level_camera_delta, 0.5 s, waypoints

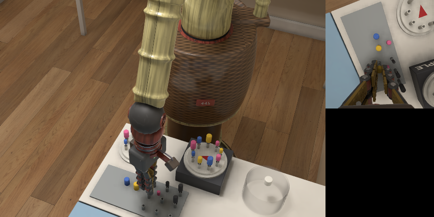R -26 985 646, 0 100 0, 62 0 78, 10. Camera 1058, 1 73 69, 100 -1 0

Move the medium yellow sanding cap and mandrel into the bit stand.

R467471581500500500490
